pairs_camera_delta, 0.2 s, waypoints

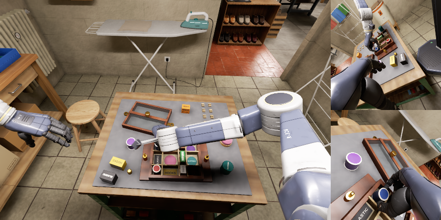R -31 149 714, 0 67 74, -24 -72 65, 20, tips 15 23 124, 15 71 126, 6 45 63, -10 43 56, -22 41 51. L -397 116 550, 0 67 74, -100 4 -4, 96, tips 15 12 123, 21 -106 124, 4 -106 125, -13 -107 122, -28 -104 102. Base. Camera 697, 0 -67 -74

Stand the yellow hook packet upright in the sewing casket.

R: position x=+0 y=+0 z=+0 grip=+2 thumb thumb_x=+0 thumb_y=-2 thumb_z=+0 index index_x=+0 index_y=+0 index_z=+0 middle middle_x=+0 middle_y=-1 middle_z=+5 ring ring_x=+0 ring_y=-2 ring_z=+4 little little_x=+0 little_y=+0 little_z=+3 | L: position x=+0 y=+0 z=+0 | base forward=+0 left=+0 turn_left=+0.0
